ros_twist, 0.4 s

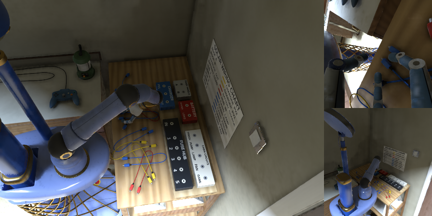R 301 291 826, -75 9 -65, 65 -7 -76, 51, tips 0 -33 147, 29 17 147, -29 17 147. Base. Camera 350 -536 2098, 12 55 -83, 99 -15 4

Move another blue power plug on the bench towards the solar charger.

twist: {linear: {x: 0.001, y: 0.004, z: -0.031}, angular: {x: -0.02, y: -0.15, z: 0.10}}
gripper: {position: 0.026}
thumb: {thumb_x: 0.000, thumb_y: 0.015, thumb_z: -0.002}
index: {index_x: -0.015, index_y: -0.009, index_z: -0.003}
middle: {middle_x: 0.015, middle_y: -0.010, middle_z: -0.003}
cmd_vel: {linear: {x: 0.000, y: 0.000}, angular: {z: 0.000}}
